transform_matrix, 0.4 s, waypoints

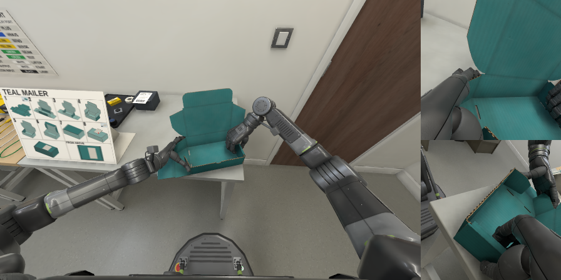R 485 -115 873, 2 -5 -100, -37 93 -6, 8, tips 15 34 124, 21 58 124, 3 56 124, -12 53 120, -27 59 109. L 454 93 890, 17 -85 -50, -98 -19 0, 96, tips 15 37 105, 21 -130 107, 4 -131 108, -12 -130 105, -30 -124 85. Base. Camera 91 2 1383, 67 1 -75, 1 -100 0
right matrix: -0.927 -0.375 0.020 0.485 -0.375 0.925 -0.054 -0.115 0.002 -0.058 -0.998 0.873; gripper: 0.008; thumb: 0.015 0.034 0.124; index: 0.021 0.058 0.124; middle: 0.003 0.056 0.124; ring: -0.012 0.053 0.120; little: -0.027 0.059 0.109
left matrix: 0.097 -0.981 0.166 0.454 -0.488 -0.193 -0.851 0.093 0.867 0.002 -0.498 0.890; gripper: 0.096; thumb: 0.015 0.037 0.105; index: 0.021 -0.130 0.107; middle: 0.004 -0.131 0.108; ring: -0.012 -0.130 0.105; little: -0.030 -0.124 0.085
base: 0.000 0.000 0.000

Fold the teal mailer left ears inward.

right matrix: -0.926 -0.378 0.018 0.484 -0.378 0.924 -0.052 -0.112 0.003 -0.055 -0.998 0.874; gripper: 0.001; thumb: 0.015 0.035 0.123; index: 0.021 0.062 0.124; middle: 0.003 0.060 0.124; ring: -0.012 0.057 0.120; little: -0.027 0.062 0.109
left matrix: 0.104 -0.979 0.176 0.455 -0.487 -0.205 -0.849 0.091 0.867 0.002 -0.498 0.890; thumb: 0.018 0.035 0.107; ring: -0.012 -0.130 0.104; little: -0.030 -0.125 0.084
